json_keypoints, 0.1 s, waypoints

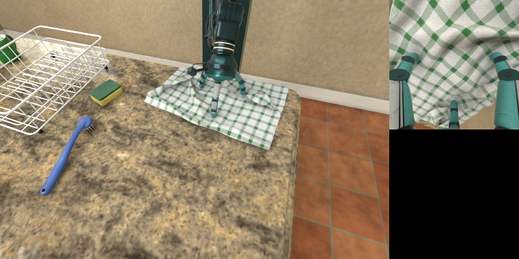R 478 133 16, 0 1 -100, -100 -6 0, 148, tips 0 -84 152, 74 43 152, -73 42 152. Camera 988 247 498, -57 -24 -79, -34 94 -4
{"arm": {"points": [478.0, 132.0, 135.6, 561.7, 138.1, 15.6, 394.2, 127.8, 15.5], "thumb": [0.0, -83.7, 152.3], "index": [74.2, 42.8, 152.2], "middle": [-73.1, 42.2, 152.4]}}

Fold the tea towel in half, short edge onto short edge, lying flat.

{"arm": {"points": [427.1, 137.6, 132.5, 509.7, 148.3, 12.1, 343.4, 126.4, 12.9], "thumb": [0.0, -84.2, 152.5], "index": [72.9, 41.5, 152.3], "middle": [-72.2, 41.7, 153.4]}}
